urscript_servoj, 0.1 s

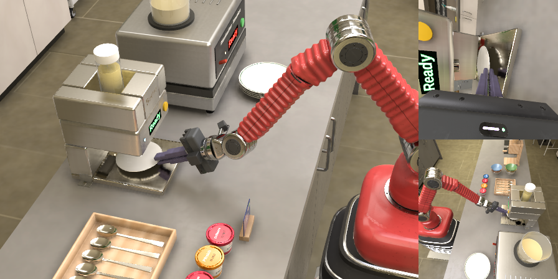R joints -17 30 114 -146 31 68, 745 135 43, 90 -4 -44, -44 2 -90, 4. Camera 123 1417 1288, 26 -72 -64, -95 -30 -5
servoj([-0.2926, 0.5188, 1.9933, -2.5416, 0.5447, 1.1929])
rq_move(246)

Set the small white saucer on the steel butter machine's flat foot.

servoj([-0.2922, 0.5307, 1.9938, -2.5524, 0.5522, 1.2051])
rq_move(255)
